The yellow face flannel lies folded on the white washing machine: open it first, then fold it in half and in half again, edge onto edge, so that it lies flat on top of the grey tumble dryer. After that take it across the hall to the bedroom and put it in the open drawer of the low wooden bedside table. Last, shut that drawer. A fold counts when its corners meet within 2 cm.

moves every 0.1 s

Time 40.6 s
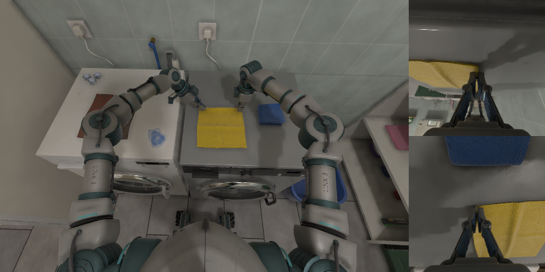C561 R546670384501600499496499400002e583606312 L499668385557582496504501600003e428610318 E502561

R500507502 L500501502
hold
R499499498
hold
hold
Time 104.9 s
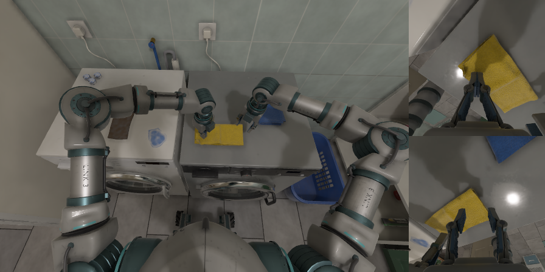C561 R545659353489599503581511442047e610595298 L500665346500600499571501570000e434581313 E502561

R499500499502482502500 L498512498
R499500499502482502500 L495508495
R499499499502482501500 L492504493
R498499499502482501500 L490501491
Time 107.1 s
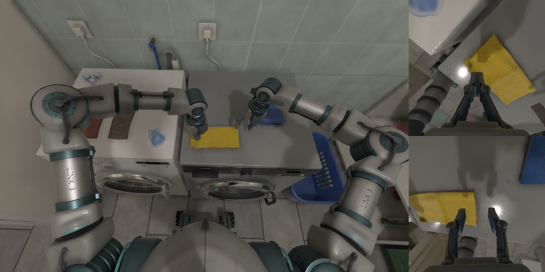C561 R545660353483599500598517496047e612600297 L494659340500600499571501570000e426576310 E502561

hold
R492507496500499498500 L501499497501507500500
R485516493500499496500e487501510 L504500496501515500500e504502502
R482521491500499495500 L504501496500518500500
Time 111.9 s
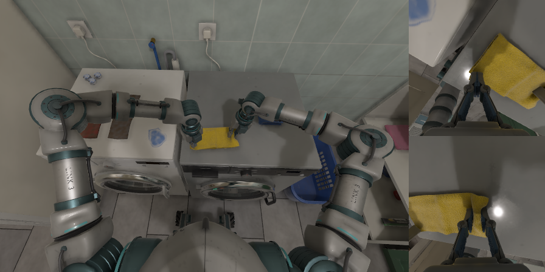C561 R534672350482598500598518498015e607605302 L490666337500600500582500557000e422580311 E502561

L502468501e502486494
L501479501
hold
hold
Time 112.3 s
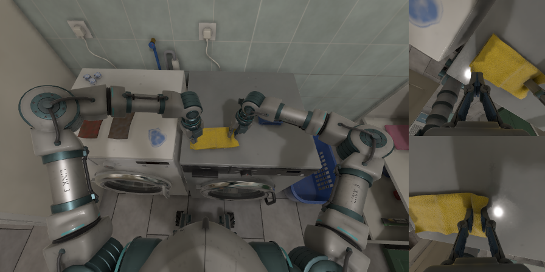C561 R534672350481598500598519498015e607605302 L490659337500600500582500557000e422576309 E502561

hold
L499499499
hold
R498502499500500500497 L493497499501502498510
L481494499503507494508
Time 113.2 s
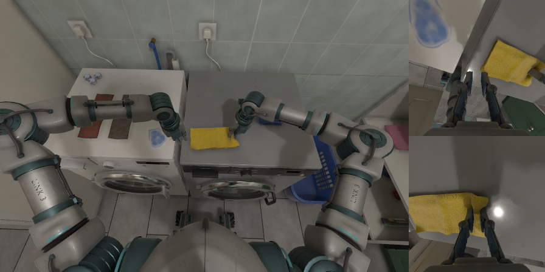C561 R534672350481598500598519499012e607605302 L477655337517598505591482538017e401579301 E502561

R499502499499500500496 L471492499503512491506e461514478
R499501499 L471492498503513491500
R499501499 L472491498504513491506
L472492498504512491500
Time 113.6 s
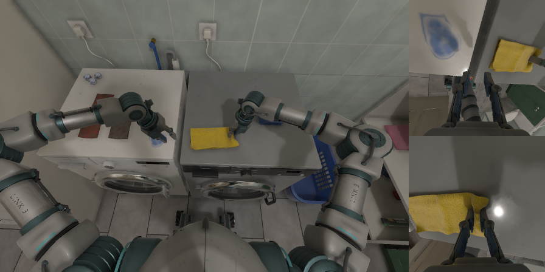C561 R534672350481598500598519498011e607605302 L465652336532595506593468519030e384587290 E502561

R499501499500500500497 L478493499503509492500
R499501499500500500497
L499498500
hold
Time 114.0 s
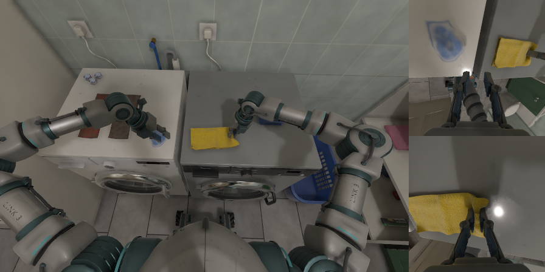C561 R534672350481598500598519498009e608605303 L461651336537593506592462513030e378591285 E502561

L501499499
R501501499
hold
L502499500
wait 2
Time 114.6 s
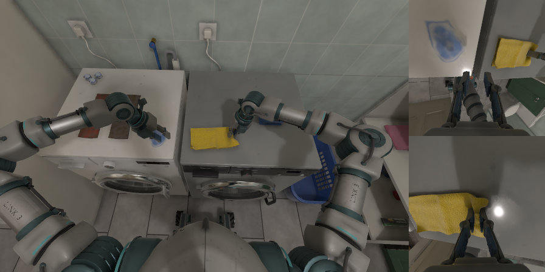C561 R534672350481598500598519498009e608605302 L461652337537593506592463513030e378591285 E502561

L501498499500501500500
hold
R499499499500500499500 L501499499
R492486498500498497500
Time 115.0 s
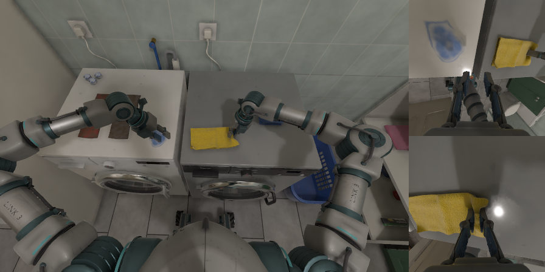C561 R534672350481598500598519498009e607605303 L461651337537593505592462513030e378591285 E502561

R482471498500496494500
R475464498501495491500e468475514
R471467497501496489500e461474514
R467474497500498487500e450477516
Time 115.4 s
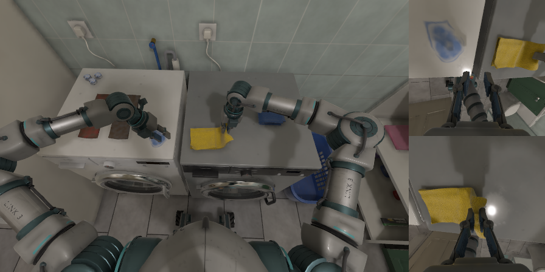C561 R524660350493600500600507505009e595595307 L461652337537593505592463513030e378591285 E502561

R464482496500499484500
R463491497501500484500
R464501497501500484500
R468510497501500485500
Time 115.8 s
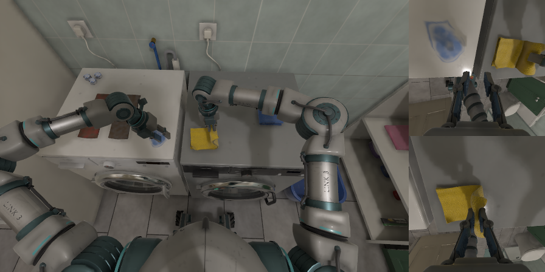C561 R509656349517599500598483505008e571590313 L461651336537593505592462513030e378591285 E502561

R471516497501500487500
R476520497501500489500
R480519497501500491500
R489511498
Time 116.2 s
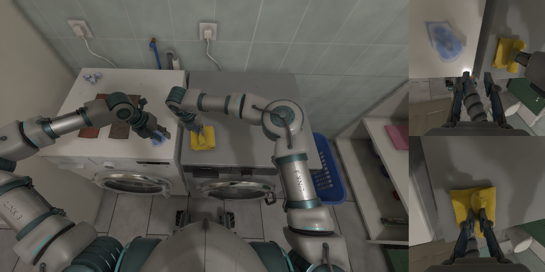C561 R498664348533594500594467505008e551594314 L461651336537593505592462513030e379591285 E502561

R497503498
R502499499501500500500
hold
hold
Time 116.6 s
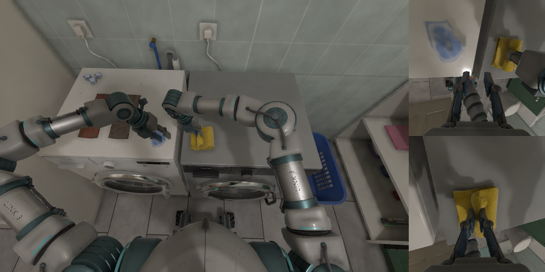C561 R497665348535594501594465504008e549595314 L462651336537593505592462513030e379591285 E502561

hold
R496502498501499492500 L489494497500500498500
R492505498501500486516 L478490495501500495500
R488503497501500489500 L474490494501499494500
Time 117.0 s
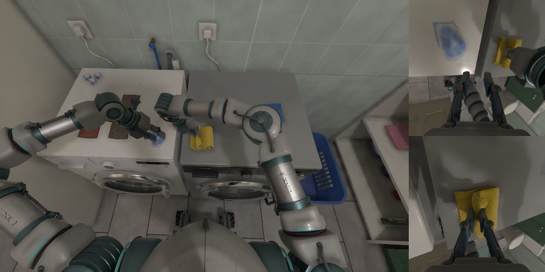C561 R494666348546589502589454504014e541597313 L455649335541591506590458512030e374593280 E502561

R489499497500500495535 L479492495500500496500e487507482
R492496498500500499500 L484492497500500497500e491504486
R493493499500500501509 L486492497500500497500
R492483499 L487493497500500497500
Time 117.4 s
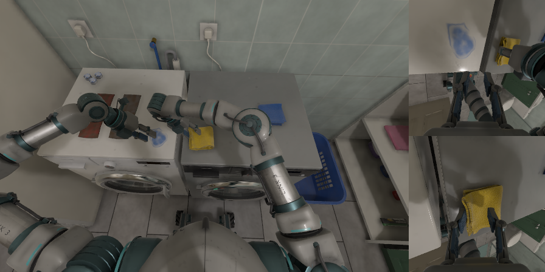C561 R490665348547588501588453504045e535598311 L448647334546588506587453512030e370597272 E502561

R490475498 L488494497501500497500
R494474498500500503500 L489495497501500498500
R500480497500500506500 L492496497500500499500
R511488498500500511503 L497497498
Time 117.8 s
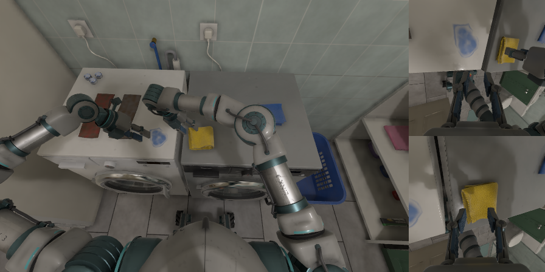C561 R488656348542591502591458505047e536593311 L444645333549587507586450512030e368599268 E502561

R518495498499500516500 L500497499
R523498499499500519500 L502498499500500500500
R524499498499500520500e554498506
R524500498499500520500
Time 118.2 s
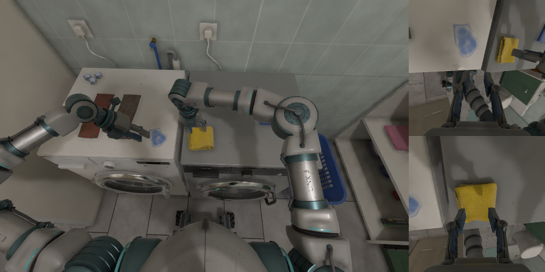C561 R497655347516599501599484505048e559590313 L443645333549587507586450512030e367599267 E502561

R523500498499500519503
R523500498498500519500
R524500497498500519500
R523499497499500519500
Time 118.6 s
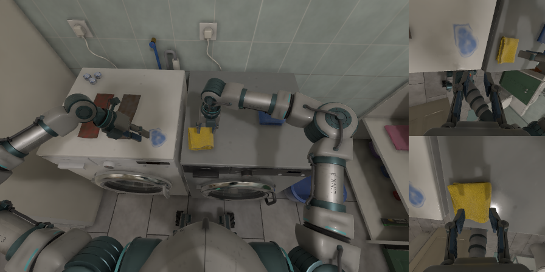C561 R506656346488599499599512505051e583594311 L443645333549587507586450512030e366599267 E502561

R522499498499500517500
R514500498499501511500
R505499499
R500499499
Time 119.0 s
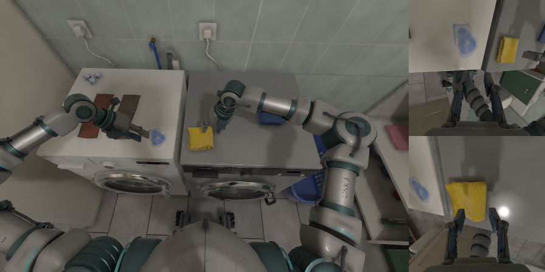C561 R510656346474597499597526504051e595599308 L442645333549587507586450512030e366600267 E502561

hold
hold
L501498499
R503499499
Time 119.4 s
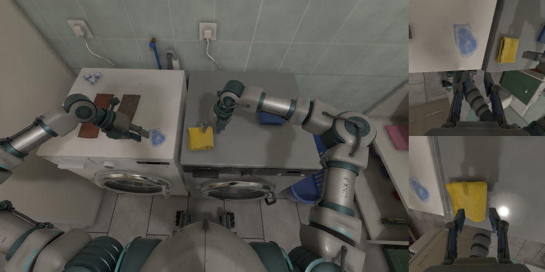C561 R510656346475597499597525504051e595598308 L443645333549587507586450512030e366600267 E502561

R503500499 L502497499
hold
R501499499500499500500
hold
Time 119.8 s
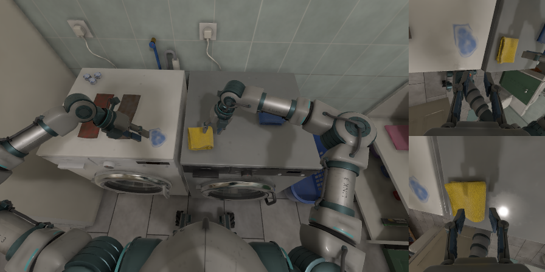C561 R511656346475597498597525505051e595599308 L443644333549587507586450512030e366599267 E502561

hold
R502514498500501498503
R502530497500501496500
R500532497500501496500
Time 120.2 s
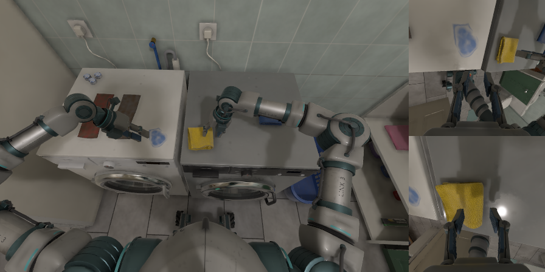C561 R511665346478598498598522504054e594601309 L443644333549587507586450512030e366599267 E502561

R499524499e493509504
R498517500e494506503
R499513500
R500508500
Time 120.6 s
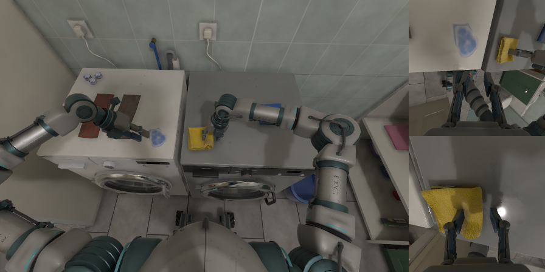C561 R510672346480598498598520504054e592605311 L443645333549587507586450512030e366600268 E502561

hold
hold
hold
R500502500500500500490
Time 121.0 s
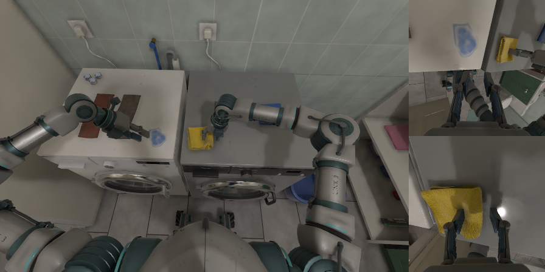C561 R510672346480598498598520504054e592605311 L443645334549587507586450512030e366600268 E502561

R498502500500500501500
R495501500500500502479
R494502499500499503500
R494502498500499503486
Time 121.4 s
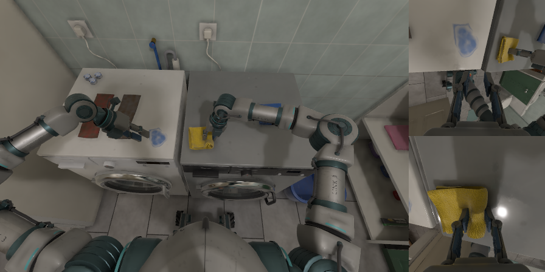C561 R508672347477597499597523504030e591605311 L443645334549587507586450512030e366600268 E502561

R495501498500500504500
R496501498500500504490
R496501498500500504490
R497501498499500503491
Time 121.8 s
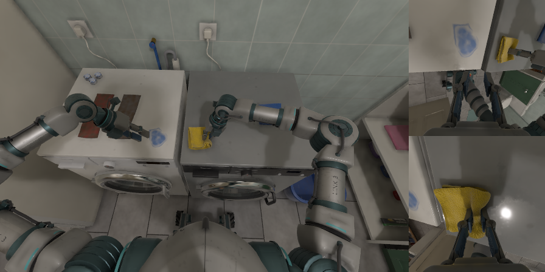C561 R506671346472596499596528504014e592606311 L443645334549587507586450512030e366600268 E502561

R498501498499500502500
R498501499500500502500
hold
R499501498
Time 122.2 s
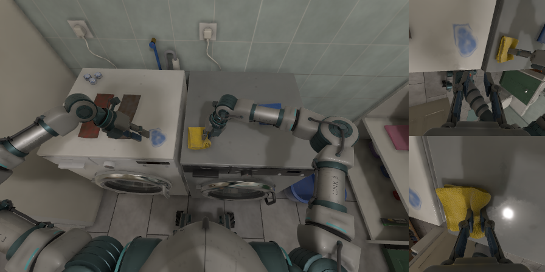C561 R505671346470595499595530504012e593607311 L443645333549587507586450512030e366600268 E502561

R500501498500500500490
hold
R500501499499500500494
R501501499499500500494
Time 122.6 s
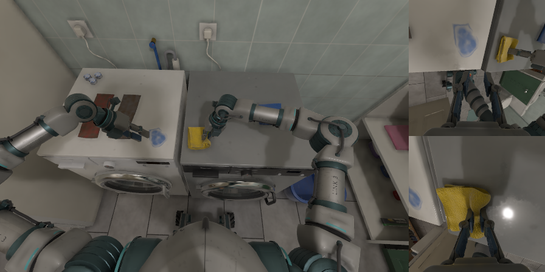C561 R505671346470595498595530504011e592607311 L443645333549587507586450512030e366600268 E502561

R499496498500500500494 L501499496500498501500
R494481498 L504498489498493503500
R490465497500501500500 L506497481496488506500
R493457495499503500500 L506496479495486507500
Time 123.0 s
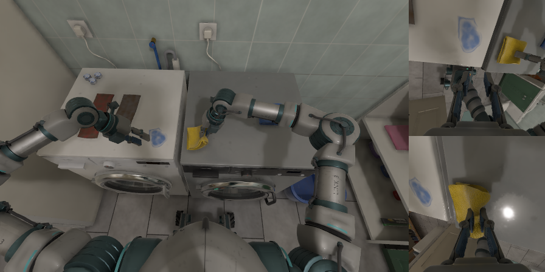C561 R502662346471596499595530503011e591604311 L444645328543590509586456525030e366599266 E502561

R500456493499506500500 L507496479495486506500
R509456490498511498500e505472492 L507497481496487506500
R516456488497515497500 L506497482496489506500e503490502
R521458485497517496500 L506497482496489505500
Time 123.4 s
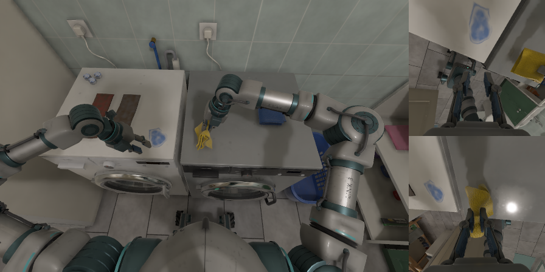C561 R506644342474596501595526486010e593592307 L447644321533594511583465543030e366597265 E502561

R522461483497517496500 L506496483496489505500
R524471480497518496500 L506498483496489505500
R526479477496518496500 L506497484496489505500
R527488472496518496500 L505497484496490505500
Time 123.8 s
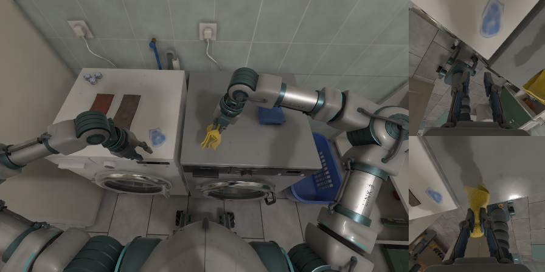C561 R516632333480598504590520462010e600583301 L448643314524596511577474558030e367593266 E502561

R528494468496518496500 L505497483496490505500
R529499467496518495500 L505498483496489505500
R530501467496518495500 L506498484496489505500
R530502466497518495500e521493479 L506497484496490505500e509485508
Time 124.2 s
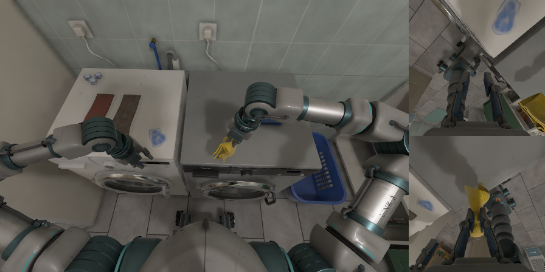C561 R528632320487599504578513439010e610580293 L450643308516598508568483571030e369589269 E502561

R529502466497518496500e520494478 L505497483496490505500e509484507
R529501465496519496500e520496478 L505497483496490505500
R530501465496519495500 L505497484496490505500
R530502466496518495500 L505497484496489505500
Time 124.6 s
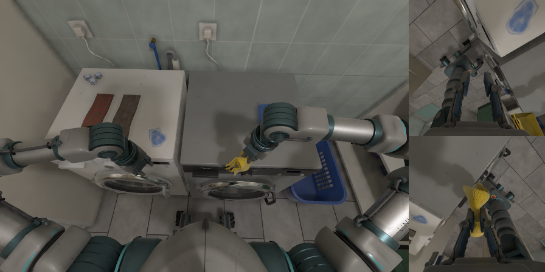C561 R540633305494600503560506421010e619577282 L452642301507600505557492582030e373582272 E502561

R529502466496518496500 L505497484496489505500
R529502466496518496500 L506497483496490505500
R526501469497516496500 L505498485497491505500
R515500482498510497500e508500487 L503498491498495503500
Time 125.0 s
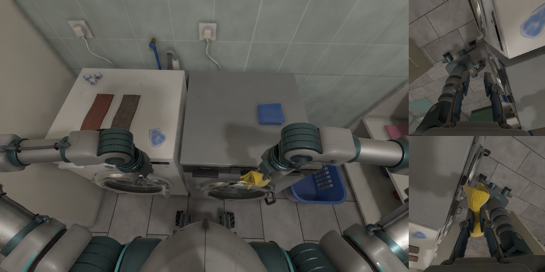C561 R550634292499600501541501409010e628579272 L454641295500600501545500589030e377577275 E502561

R505500494
L499499500
hold
hold
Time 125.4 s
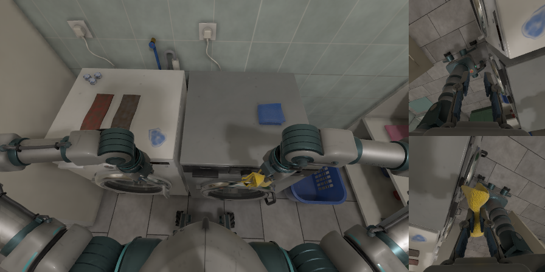C561 R551634292500600500540500408010e628579271 L454641295500600500545501589030e378576275 E502561

R500498498500502500500
L499499499
R499498499 L499500499
hold
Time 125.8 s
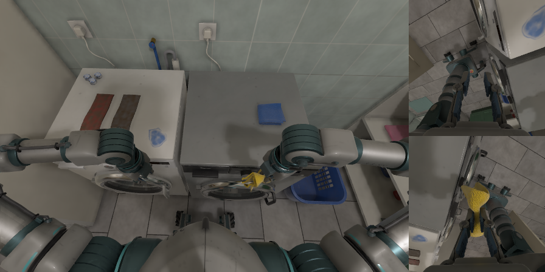C561 R551634292500600500539500408010e628578271 L453641295500600500545501589030e377576275 E502561

hold
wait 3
E502500
E516497
E540491
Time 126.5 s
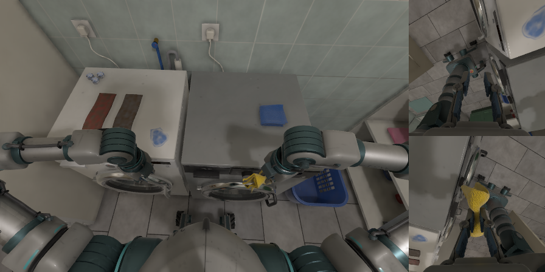C561 R552634290500600500536500407010e629578267 L455641296500600500548500588030e379576279 E504560

E571485
E601478
E628473
E648469
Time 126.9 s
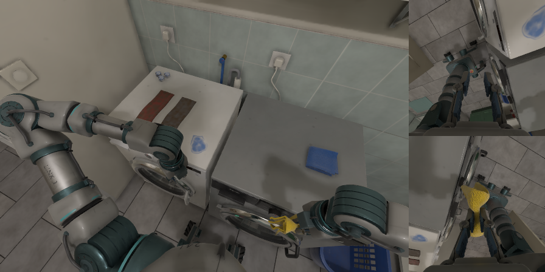C555 R571635263500600500494500400010e630580209 L485643309499600500580500559030e408578325 E528555

E659467
E662466
E655467
E640470
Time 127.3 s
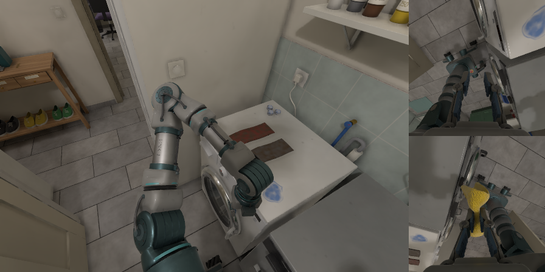C548 R575637217500600500438500421010e594582139 L530645303500600500600500503030e476580360 E563548

E618475
E589481
E555488
hold
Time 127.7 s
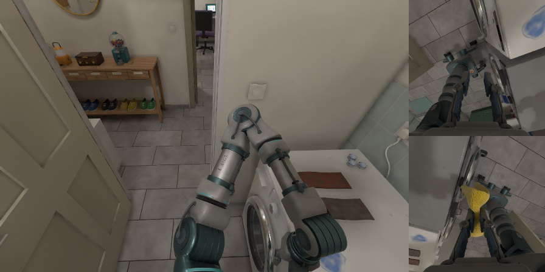C542 R561639185500600500410500456010e544584107 L559647282500600500591500459030e535582357 E589542

hold
hold
hold
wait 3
B497503500
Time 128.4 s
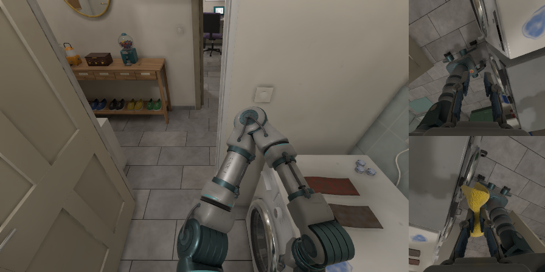C542 R560639184500600500409500458010e541584106 L560647281500600500591500457030e538582357 E590542

B490510500
B481518500
B473526500
B465533500
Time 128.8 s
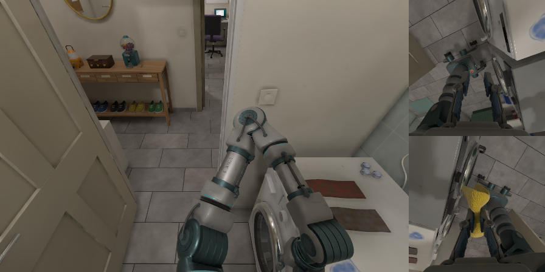C542 R559640186499600501409500458010e541584110 L559647283499600501590501457030e536583360 E590542

B459539500
B455542500
B453544500
B451545500
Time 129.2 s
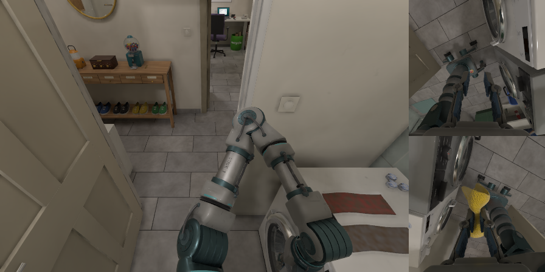C542 R560639185500600500409500458010e542583108 L559647282500600500591500458030e537583358 E590542

B452544500
B455542500
B459539501
B464534501
